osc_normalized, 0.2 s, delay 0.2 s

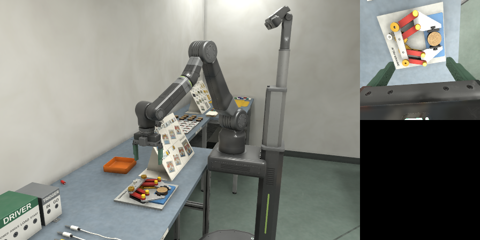R 369 430 182, -1 0 -100, -100 9 1, 110. Base. Camera -125 1458 644, 31 -92 -24, -95 -32 0

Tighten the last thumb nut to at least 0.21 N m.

done
